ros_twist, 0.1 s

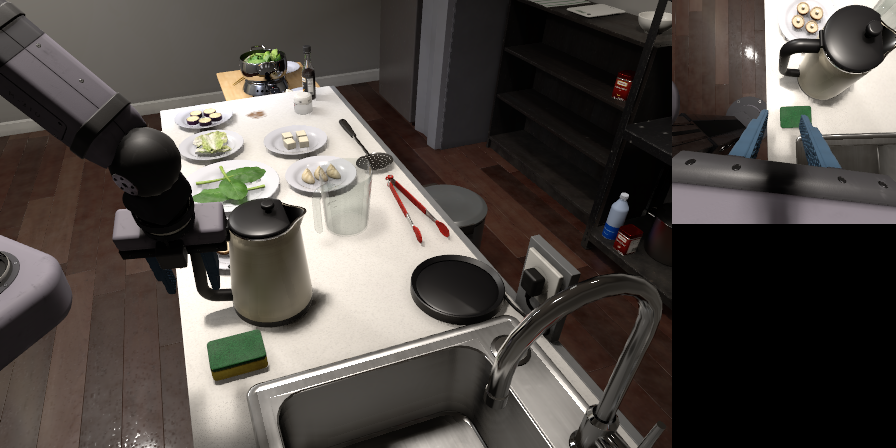R 235 -233 207, 28 24 -93, 58 -81 -3, 52. Camera -159 -691 714, 71 39 -59, 46 -89 -3

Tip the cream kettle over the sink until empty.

twist: {linear: {x: 0.077, y: 0.086, z: -0.122}, angular: {x: 0.06, y: -0.05, z: 0.15}}
gripper: {position: 0.052}
